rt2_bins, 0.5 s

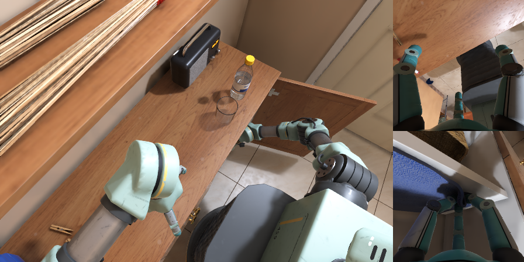R 408 -371 453, 47 33 -82, -16 94 29, 6, tips 0 -8 148, 10 10 148, -9 6 149. L 379 50 1043, 0 0 -100, 0 -100 0, 142, tips 0 82 147, 71 -41 147, -71 -41 147. Camera 283 103 1615, 20 -39 -90, -83 -55 5

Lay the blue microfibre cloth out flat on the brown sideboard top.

0 128 128 128 128 128 128 164 128 149 110 104 114 101 151 114 100 128 128 128 128 128 128 0 128 126 128 126 129 128 130 129 128
